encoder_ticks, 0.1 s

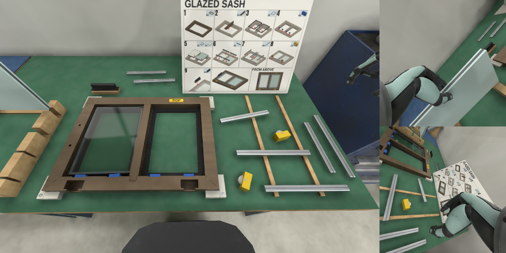R joints 10 94 26 102 144 -94 3, 441 -405 201, 0 0 -100, 71 71 0, 25, tips 13 13 104, 13 65 106, 5 37 62. L joints 55 104 -29 77 130 -81 16, 519 553 222, 0 0 -100, -100 6 0, 9, tips 13 -27 104, 17 -49 105, 4 -49 105. Torso joints 177. Base. Camera 183 -1 431, 56 -2 -83, -3 -100 1
2164,3120,2345,3211,3683,977,2081,25,13,13,104,13,65,106,5,37,62,2673,3235,1715,2927,3523,1130,2226,9,13,-27,104,17,-49,105,4,-49,105,177,0,0,2048

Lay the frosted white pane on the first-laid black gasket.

2162,3118,2347,3211,3682,976,2081,25,12,13,105,13,66,106,5,37,62,2716,3229,1734,2945,3553,1060,2242,0,15,-45,97,17,-37,100,4,-43,102,177,0,0,2048
